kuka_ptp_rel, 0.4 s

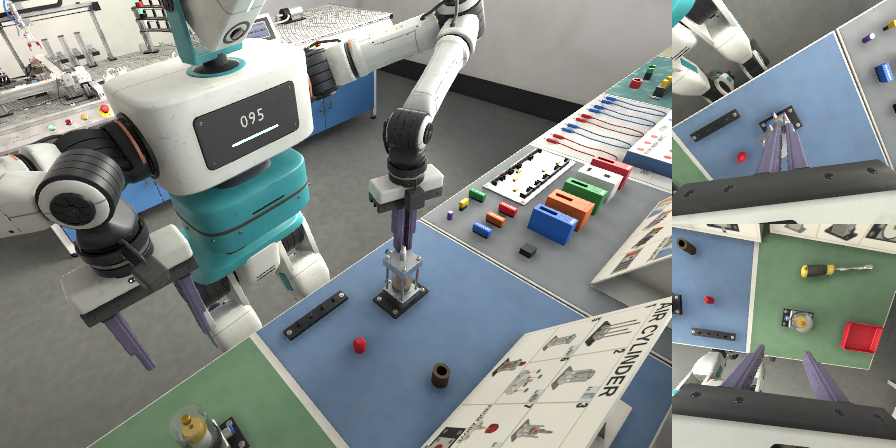R joints 139 73 -121 134 -69 92 63, 304 -288 234, 0 0 -100, -8 -100 0, 71. L joints 115 40 -119 124 -81 70 51, 362 160 134, 0 1 -100, 43 90 1, 9. Torso joints 333. Base. Camera 696 -318 684, -57 51 -65, 71 70 -7

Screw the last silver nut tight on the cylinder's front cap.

R: PTP_REL {A1 -0.03, A2 0.09, A3 -0.04, A4 0.07, A5 -0.10, A6 -0.03, A7 -0.01}
L: PTP_REL {A1 -2.42, A2 1.05, A3 2.65, A4 0.10, A5 -1.11, A6 1.96, A7 -49.47}
L: GRIP(0.2)
